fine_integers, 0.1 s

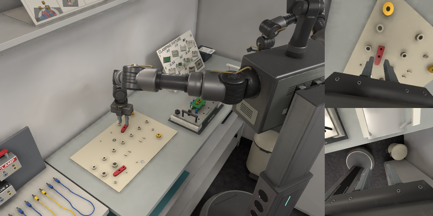R 428 -252 201, 0 0 -100, 50 -87 0, 44. L 521 564 60, 0 0 -100, -67 -74 0, 29. Base. Camera -552 832 1043, 70 -33 -63, -43 -90 0
42754,-25220,20051,30336,8111,-18,4381,52132,56352,6038,-29311,11225,55,2899,0,0,0

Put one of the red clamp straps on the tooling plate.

42749,-25217,20047,30336,8112,-19,4381,52139,56366,5016,-29219,11483,-81,2899,1,1,2
